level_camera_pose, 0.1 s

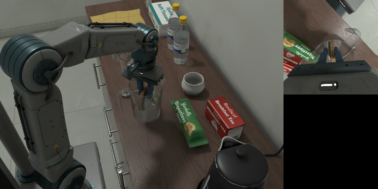R -13 683 710, 0 100 0, -87 0 50, 24. Camera 1621, -3 70 72, 100 4 0
R497671427500600500413500550024

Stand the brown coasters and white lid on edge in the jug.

R497672428500600500413500550018
